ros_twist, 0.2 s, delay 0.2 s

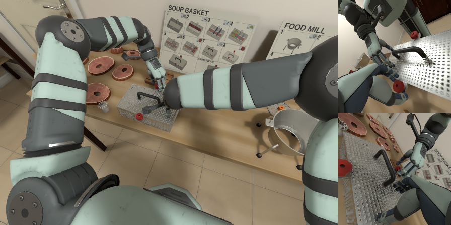R 433 140 80, 1 1 -100, 90 44 1, 70, tips 13 -3 104, 17 80 106, 3 78 104, -10 81 102. L 520 218 85, 0 0 -100, 54 84 0, 41, tips 13 -12 104, 20 -66 105, 5 -66 105, -8 -34 55. Base. Head 19 56. Camera 118 24 540, 52 18 -83, 33 -95 0

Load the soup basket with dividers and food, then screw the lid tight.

right_twist: {linear: {x: 0.000, y: 0.000, z: 0.000}, angular: {x: 0.00, y: 0.00, z: 0.00}}
right_gripper: {position: 0.069}
right_thumb: {thumb_x: 0.000, thumb_y: 0.000, thumb_z: 0.000}
right_index: {index_x: 0.000, index_y: 0.000, index_z: 0.000}
right_middle: {middle_x: 0.000, middle_y: 0.000, middle_z: 0.000}
right_ring: {ring_x: 0.000, ring_y: 0.000, ring_z: 0.000}
left_twist: {linear: {x: 0.007, y: -0.005, z: 0.004}, angular: {x: -0.01, y: 0.00, z: 0.61}}
left_gripper: {position: 0.041}
left_thumb: {thumb_x: 0.000, thumb_y: 0.000, thumb_z: 0.000}
left_index: {index_x: 0.000, index_y: 0.000, index_z: 0.000}
left_middle: {middle_x: 0.000, middle_y: 0.000, middle_z: 0.000}
left_ring: {ring_x: 0.000, ring_y: 0.000, ring_z: 0.000}
cmd_vel: {linear: {x: 0.000, y: 0.000}, angular: {z: 0.00}}
head: {pan: 0.00, tilt: 0.00}
